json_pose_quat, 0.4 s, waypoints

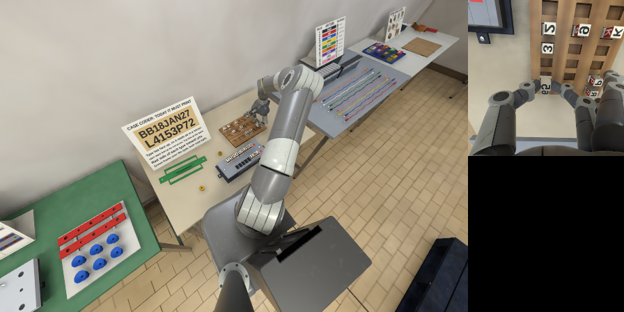R 582 -409 77, 1 0 -100, 99 13 1, 15, tips 0 -21 175, 30 110 168, 0 17 178, -30 113 167. Base. Camera 0 122 872, 46 -26 -85, -50 -87 0
{"arm": {"position": [0.582, -0.409, 0.077], "rotation": [0.005, 0.660, 0.751, 0.002], "gripper": 0.015, "thumb": [0.000, -0.021, 0.175], "index": [0.030, 0.110, 0.168], "middle": [0.000, 0.017, 0.178], "ring": [-0.030, 0.113, 0.167]}, "base": [0.000, 0.000, 0.000]}

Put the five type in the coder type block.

{"arm": {"position": [0.532, -0.358, 0.116], "rotation": [0.003, 0.660, 0.751, 0.002], "gripper": 0.000, "thumb": [0.000, -0.012, 0.172], "index": [0.030, 0.100, 0.174], "middle": [0.000, 0.003, 0.172], "ring": [-0.030, 0.104, 0.172]}}
